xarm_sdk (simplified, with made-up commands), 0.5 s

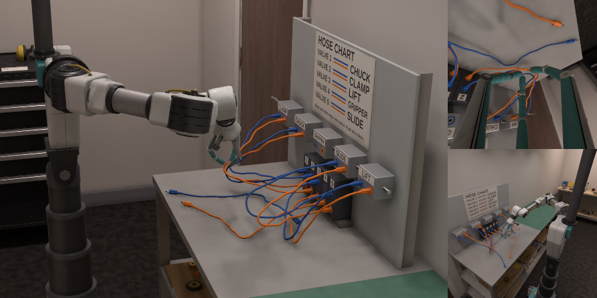R 530 -41 171, 24 48 -84, -35 85 39, 14, tips 0 -7 200, 23 13 200, -6 4 199. Base. Camera -143 -2156 1025, 28 90 -34, 96 -29 1
arm.set_servo_cartesian([530.0, -41.4, 171.1, 155.4, 22.0, -167.5])
arm.set_gripper_position(69)
arm.move_thumb(0.0, -6.8, 199.6)
arm.move_index(23.3, 13.4, 199.6)
arm.move_middle(-5.7, 3.6, 199.4)
base.move(0.0, 0.0, 0.0)

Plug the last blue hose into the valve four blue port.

arm.set_servo_cartesian([459.7, 36.6, 134.7, 159.7, 14.8, -136.3])
arm.set_gripper_position(67)
arm.move_thumb(0.0, -6.7, 199.5)
arm.move_index(23.4, 13.6, 199.6)
arm.move_middle(-5.1, 3.7, 199.4)
